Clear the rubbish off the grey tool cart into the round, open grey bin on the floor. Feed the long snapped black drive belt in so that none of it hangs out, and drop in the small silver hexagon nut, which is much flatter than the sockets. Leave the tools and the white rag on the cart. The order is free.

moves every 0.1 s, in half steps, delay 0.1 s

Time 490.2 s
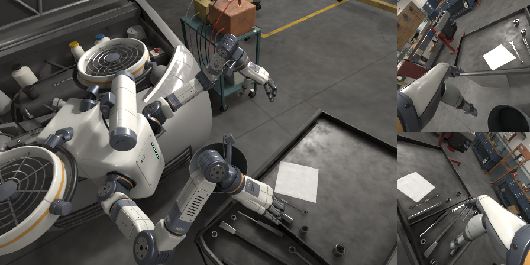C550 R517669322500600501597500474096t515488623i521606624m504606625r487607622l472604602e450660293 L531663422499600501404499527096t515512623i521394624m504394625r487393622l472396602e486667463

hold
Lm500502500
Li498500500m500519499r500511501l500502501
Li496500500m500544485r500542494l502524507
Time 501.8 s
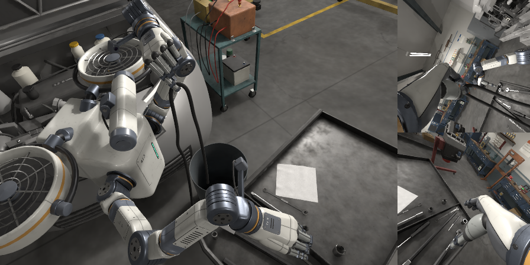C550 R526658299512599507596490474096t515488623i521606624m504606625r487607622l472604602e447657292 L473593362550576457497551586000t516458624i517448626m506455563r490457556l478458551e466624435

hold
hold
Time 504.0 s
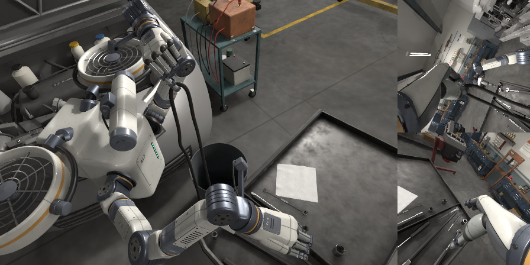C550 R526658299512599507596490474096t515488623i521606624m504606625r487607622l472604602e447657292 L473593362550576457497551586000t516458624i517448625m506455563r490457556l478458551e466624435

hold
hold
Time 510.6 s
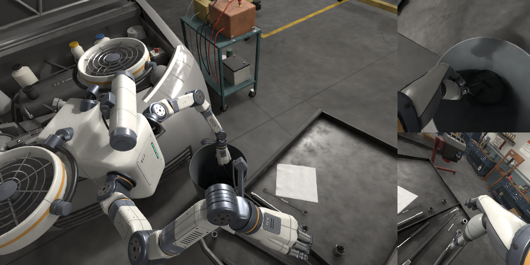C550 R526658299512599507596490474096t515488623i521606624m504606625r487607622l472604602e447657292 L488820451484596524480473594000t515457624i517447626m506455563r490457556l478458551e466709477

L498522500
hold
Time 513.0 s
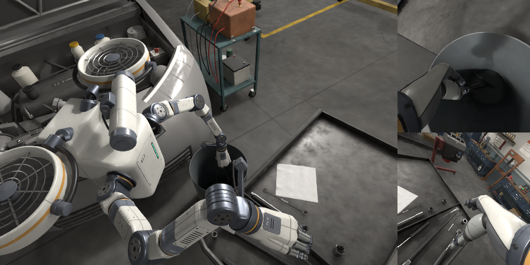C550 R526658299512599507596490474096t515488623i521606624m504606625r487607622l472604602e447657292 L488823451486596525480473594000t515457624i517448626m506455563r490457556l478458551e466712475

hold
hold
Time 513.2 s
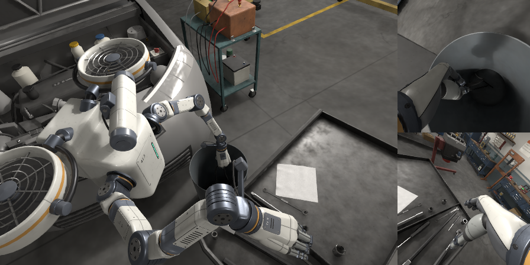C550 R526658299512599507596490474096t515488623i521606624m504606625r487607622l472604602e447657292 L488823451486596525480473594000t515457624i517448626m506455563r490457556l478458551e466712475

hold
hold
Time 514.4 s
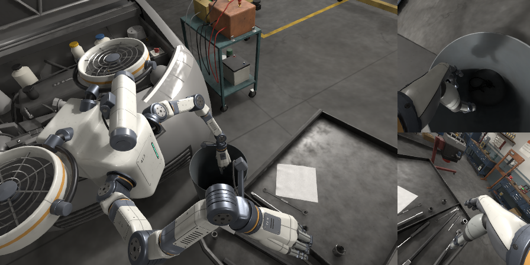C550 R526658299512599507596490474096t515488623i521606624m504606625r487607622l472604602e447657292 L488823451486596525480473594056t515501624i515404624m506456571r490460565l478461558e466712475

hold
hold
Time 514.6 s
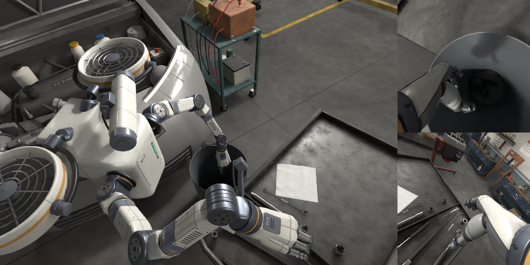C550 R526658299512599507596490474096t515488623i521606624m504606625r487607622l472604602e447657292 L488823451486596525480473594054t515500624i515406625m506457574r490460566l478461559e466712475

hold
hold
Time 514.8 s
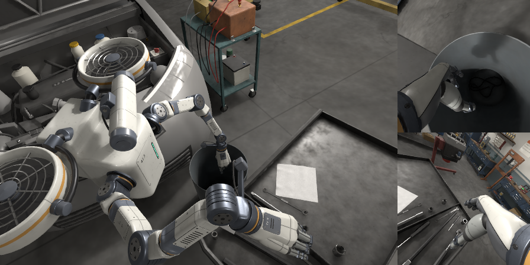C550 R526658299512599507596490474096t515488623i521606624m504606625r487607622l472604602e447657292 L488823451486596525480473594054t515500624i515406625m506457574r490460566l478461559e466712475

hold
hold
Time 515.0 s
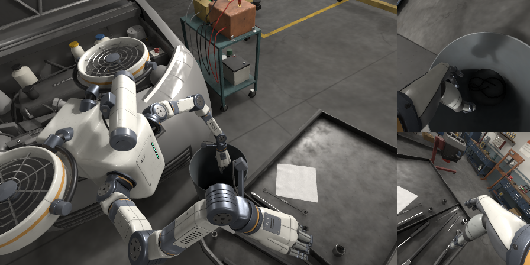C550 R526658299512599507596490474096t515488623i521606624m504606625r487607622l472604602e447657292 L488823451486596525480473594054t515500624i515406625m506457574r490460566l478461559e466712475

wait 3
L502496498t500498500i500502500
L505478493500496502500t500487500i500513500
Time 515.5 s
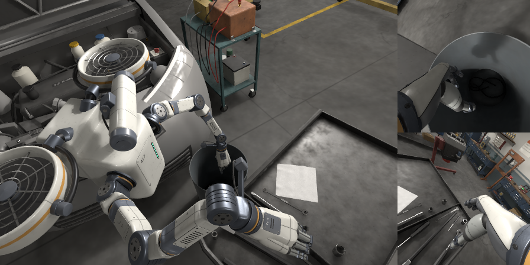C550 R526658299512599507596490474096t515488623i521606624m504606625r487607622l472604602e447657292 L488823451486596525480473594053t515500624i515406625m506457574r490460566l478461559e466712475

L511454486500490502500e513458515
L515428476498486502500t500488500i500512500e516438522
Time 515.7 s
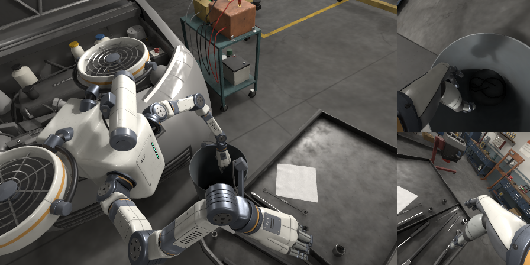C550 R526658299512599507596490474096t515488623i521606624m504606625r487607622l472604602e447657292 L489820450484596524478473594043t515494624i515414625m506457574r490460566l478461559e467707477

L516412471495482503500t500489500i500512500e510430524
L516404469495480503500t500490500i500512500
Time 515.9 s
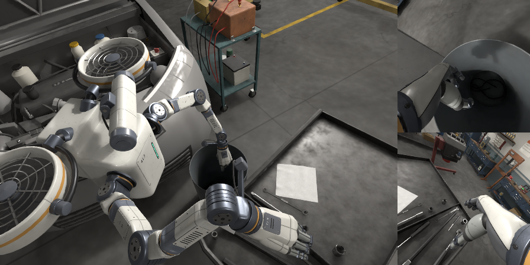C550 R526658299512599507596490474096t515488623i521606624m504606625r487607622l472604602e447657292 L490814448483596523475473593035t515488624i515419625m506457574r490460566l478461559e468703478

L517400467495478505500t500491500i500507500
L519398465495478505500t500493500i500505500
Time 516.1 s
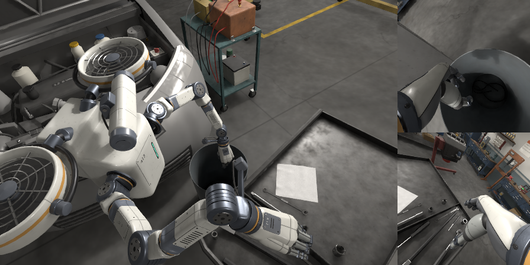C550 R526658299512599507596490474096t515488623i521606624m504606625r487607622l472604602e447657292 L492801443480596519467475591023t515480624i515428625m506457574r490460566l478461559e467692483

L519398467497478506500t500492499i501511498m500500499r500500499
L519402467497478506500t500498500i500502500m500499500r500500501
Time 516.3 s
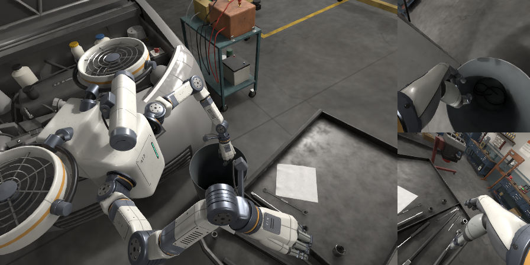C550 R526658299512599507596490474096t515488623i521606624m504606625r487607622l472604602e447657292 L494790439477596516460476588018t515476624i515430625m506457574r490460566l478461559e465687486

L519400465495478505500t501489497i502512497m500500499r500500499
L517400465495478505500t500501501i499496501m500500501r500500501
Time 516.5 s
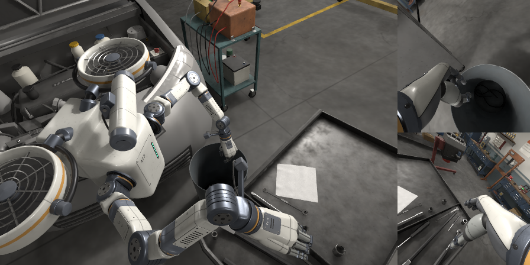C550 R526658299512599507596490474096t515488623i521606624m504606625r487607622l472604602e447657292 L496779436475596513453476585013t515474624i516435625m506456574r490460566l478461559e461684488

L516400462497478506500
L512400458497478506500t499506501
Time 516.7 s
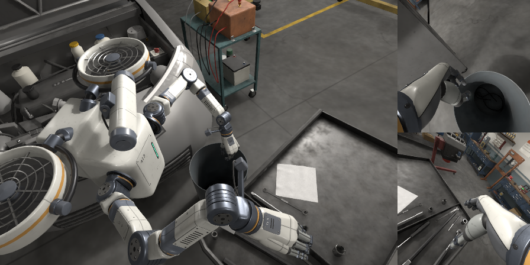C550 R526658299512599507596490474096t515488623i521606624m504606625r487607622l472604602e447657292 L498768432473596509446477581009t516470624i516437624m506457574r490460566l478461559e459682489

L511400455495476505500
L507406453495476505500t500501500i500499500
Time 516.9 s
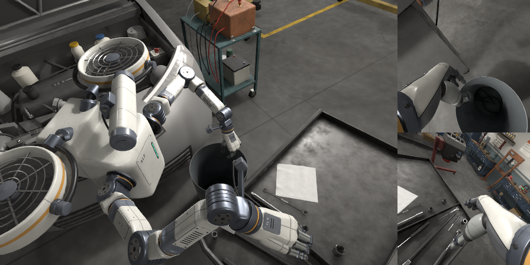C550 R526658299512599507596490474096t515488623i521606624m504606625r487607622l472604602e447657292 L499757427470595506440477577015t515474624i515432625m506457574r490460566l478461559e458681490

L506408450495476505500
L503406445495474505500
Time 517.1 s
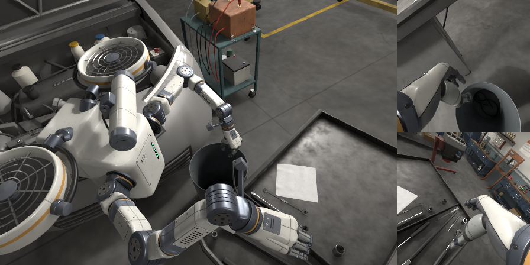C550 R526658299512599507596490474096t515488623i521606624m504606625r487607622l472604602e447657292 L500747422469595502434477571016t515475624i515432625m506457574r490460566l478461559e459680489

L499406441495474505500
L498410438493474505500
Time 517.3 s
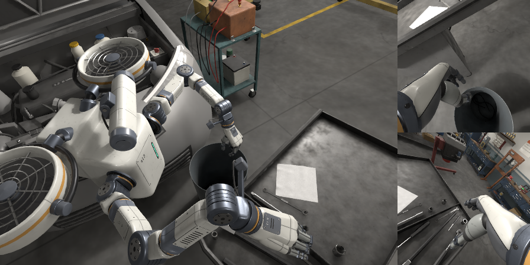C550 R526658299512599507596490474096t515488623i521606624m504606625r487607622l472604602e447657292 L500737416467595497427477565016t515475625i515432625m506457574r490460566l478461559e461678488

L496412438493472505500
L495418434495472505500
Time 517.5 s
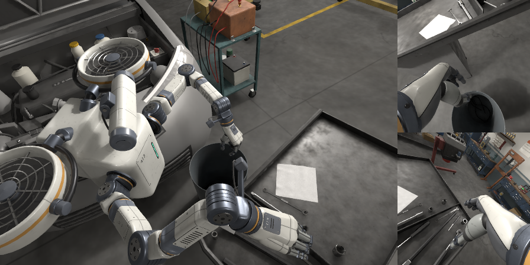C550 R526658299512599507596490474096t515488623i521606624m504606625r487607622l472604602e447657292 L500729410467594493423477560015t515475625i515432625m506457574r490460566l478461559e463677487

L496420428495472503500e548458461
L497430422496472501500e550448451
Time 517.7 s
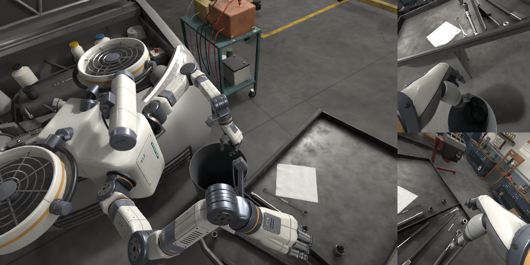C550 R526658299512599507596490474096t515488623i521606624m504606625r487607622l472604602e447657292 L499718401467593487416477549015t515475625i515432625m506457574r490460566l478461559e470672482

L497438414496470497500
L498450406499470496500
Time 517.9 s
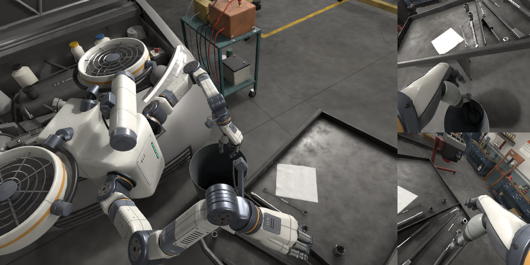C550 R526658299512599507596490474096t515488623i521606624m504606625r487607622l472604602e447657292 L499711392469593483411478540015t515475625i515432625m506457574r490460566l478461559e476666475

L499458400499468494500
L502470396500468490500
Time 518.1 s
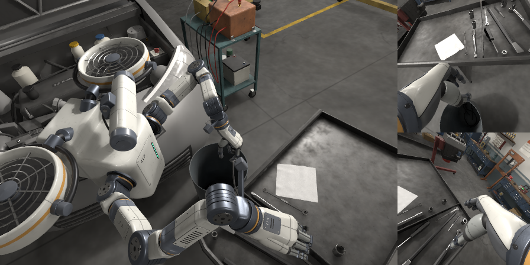C550 R526658299512599507596490474096t515488623i521606624m504606625r487607622l472604602e447657292 L499705382473594480407480530015t515475625i515432625m506457574r490460566l478461559e482660465

L503480393502470488500
L501488392503472486500e526448368
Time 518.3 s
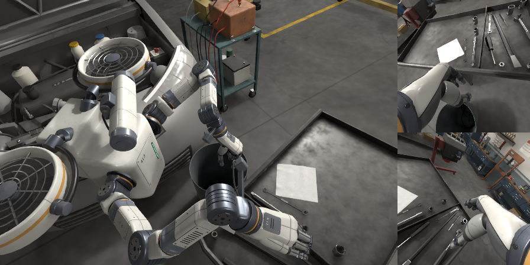C550 R526658299512599507596490474096t515488623i521606624m504606625r487607622l472604602e447657292 L500703370480595478403484519015t515475625i515432625m506457574r490460566l478461559e487654451

L501494392503472486500e512454364
L503500391503472486500e501468360
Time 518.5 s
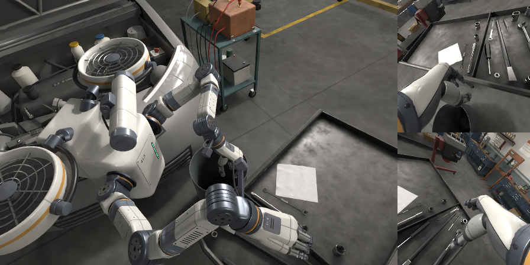C550 R526658299512599507596490474096t515488623i521606624m504606625r487607622l472604602e447657292 L500701359487597477401489508015t515475625i515432625m506457574r490460566l478461559e488649437

L504510395503472486500e490484362
L501534413503478486500
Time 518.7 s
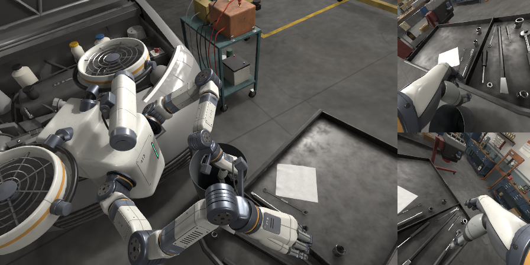C550 R526658299512599507596490474096t515488623i521606624m504606625r487607622l472604602e447657292 L501702347494597478400493498015t515475625i515432625m506457574r490460566l478461559e487647422

L501558431502484490500
L501564462501490494500
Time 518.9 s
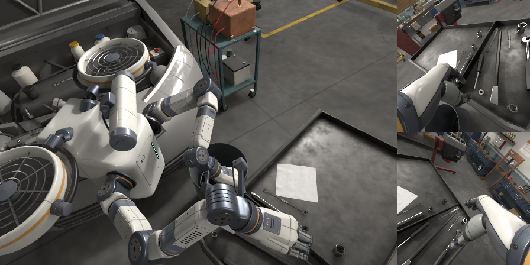C550 R526658299512599507596490474096t515488623i521606624m504606625r487607622l472604602e447657292 L501706338501598479401498490015t515475625i515432625m506457574r490460566l478461559e486649411

L501552486
L500528498
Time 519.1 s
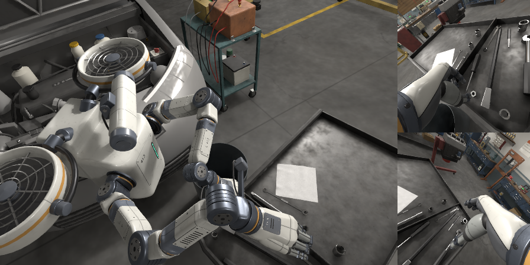C550 R526658298512599507596490474096t515488623i521606624m504606625r487607622l472604602e447657292 L502713335503598479401500486015t515475625i515432625m506457574r490460566l478461559e487652407

hold
hold
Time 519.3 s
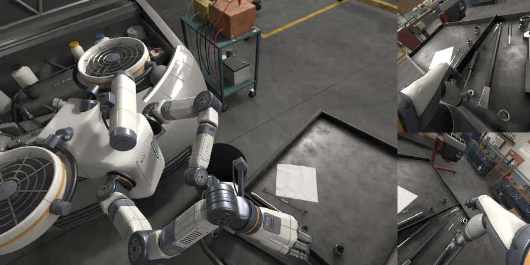C550 R526658299512599507596490474096t515488623i521606624m504606625r487607622l472604602e447657292 L502715335503598479401500487015t515475625i515432625m506457574r490460566l478461559e487653407

hold
L498508500
L494526499
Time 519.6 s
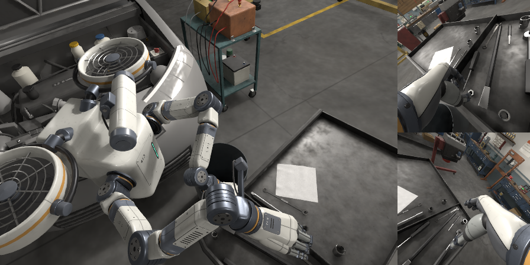C550 R526658299512599507596490474096t515488623i521606624m504606625r487607622l472604602e447657292 L502715335503598479401500487015t515475625i515432625m506457574r490460566l478461559e487653407

L494538497500498500500
L496540497
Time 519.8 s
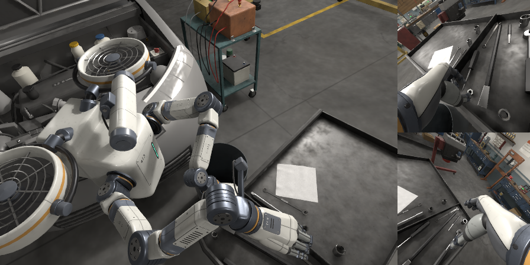C550 R526658299512599507596490474096t515488623i521606624m504606625r487607622l472604602e447657292 L501719335503598479401500487015t515475625i515432625m506457574r490460566l478461559e487655406

L498532498
L500526500
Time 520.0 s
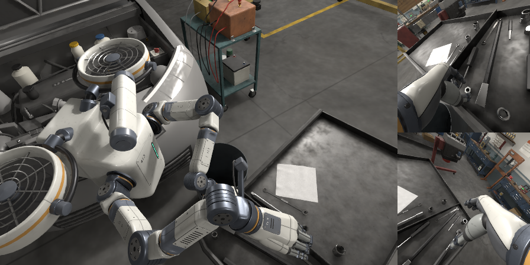C550 R526658299512599507596490474096t515488623i521606624m504606625r487607622l472604602e447657292 L501723334503598479401500486015t515475625i515432625m506457574r490460566l478461559e488657405

L500520500
L500514500
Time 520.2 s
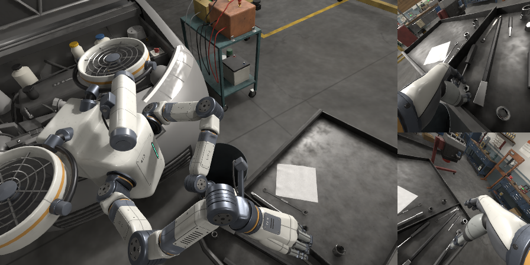C550 R526658299512599507596490474096t515488623i521606624m504606625r487607622l472604602e447657292 L501725334503598479401500486016t515475624i515432625m506457574r490460566l478461559e488658405

L500512502
L500508502
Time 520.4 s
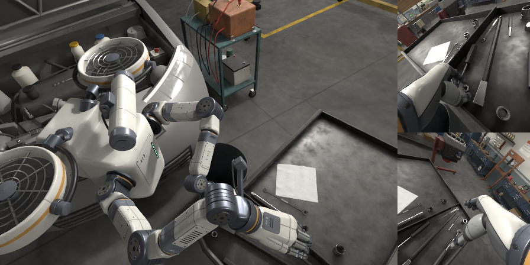C550 R526658299512599507596490474096t515488623i521606624m504606625r487607622l472604602e447657292 L501725334503598478401500486015t515474624i515432625m506457574r490460566l478461559e488658405

L500506502
hold
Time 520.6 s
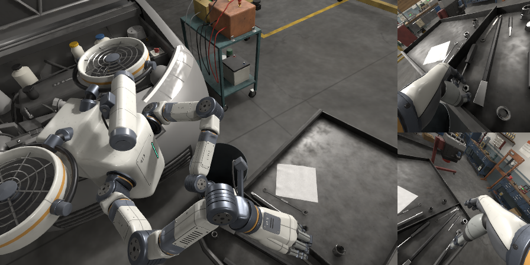C550 R526658299512599507596490474096t515488623i521606624m504606625r487607622l472604602e447657292 L501725334503598479401500486015t515474624i515432625m506457574r490460566l478461559e488658405

hold
L500502500500500500500t499495500i500505500
L500504500e504510501
L502506502i500505500e506514501
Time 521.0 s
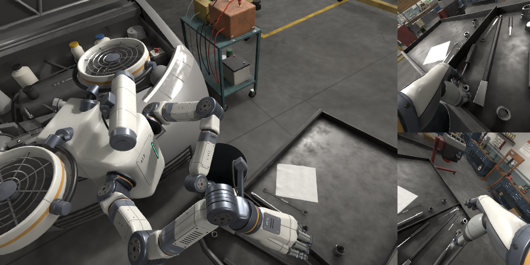C550 R526658299512599507596490474096t515488623i521606624m504606625r487607622l472604602e447657292 L500725334503598478401499486013t515473625i515434625m506457574r490460566l478461559e489658405

L502506502t500495500i500505500
Lt499495500i500505500
